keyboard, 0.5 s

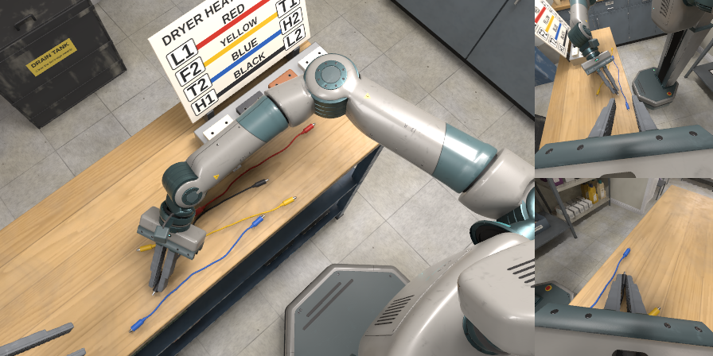R -239 983 112, -31 72 -63, -90 -1 43, 11. L -338 803 -9, 59 71 38, 54 0 -84, 38. Base. Camera 1008, 0 94 34, 100 0 0

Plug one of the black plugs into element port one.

R> d16 r46 w30 i9 q6 j2 x11 L> d8 f6 w37 q1
